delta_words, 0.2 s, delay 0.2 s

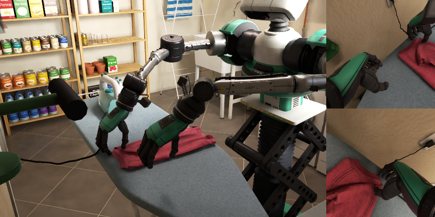R -165 492 851, 7 100 4, -85 8 -51, 37, tips 15 23 124, 21 75 125, 4 76 125, -12 74 122, -28 75 109. L -16 419 678, -2 99 16, 97 -3 26, 51, tips 15 -14 124, 21 -80 125, 4 -80 125, -12 -81 122, -28 -83 109. Base. Camera 1388, -1 38 92, 100 2 0

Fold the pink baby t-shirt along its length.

R right 3 down 3 away 2 tipaway 1 tipright 1 close 29t502518496i500486498m500490499r500492500l500492500 L right 0 close 1t500500500i500500500m500500500r500500500l500500500 B500500500
